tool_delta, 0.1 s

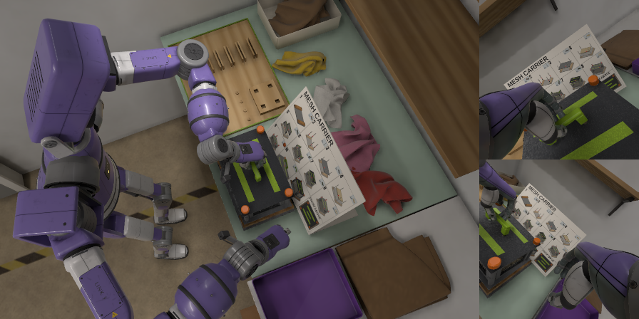R 32 1145 175, 0 100 0, 81 0 59, 36, tips 15 21 124, 23 72 125, 7 73 125, -10 40 66. L -17 1201 428, 2 100 -1, -93 1 -36, 10, tips 15 -35 124, 23 -61 125, 5 -60 125, -10 -44 55. Base. Camera 1414, -5 94 35, 100 5 0

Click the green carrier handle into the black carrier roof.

R500500501500500500501t500500500i500500500m500500500r500500499 L499500503500500500490t502476490i499513496m500513493r500501500 B500500500
